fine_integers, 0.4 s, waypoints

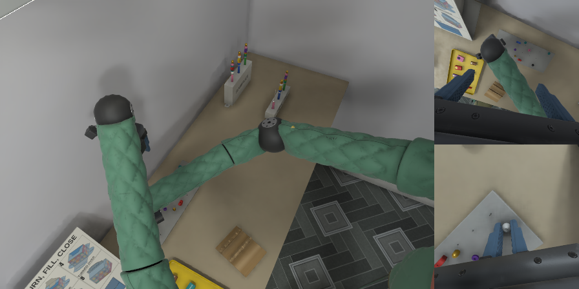R 900 -98 24, 0 0 -100, 63 78 0, 15. L 888 -150 421, 0 0 -100, 0 -100 0, 110. Base. Camera 501 207 1123, 22 -56 -80, -94 -33 -2
89960,-9821,2388,-10451,-29590,20,1493,88846,-14963,42114,-31389,-3,21,11000,0,0,0

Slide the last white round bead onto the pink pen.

89994,-9865,6338,-10463,-29606,40,1168,88813,-14981,42145,-31399,-2,25,11000,0,1,3
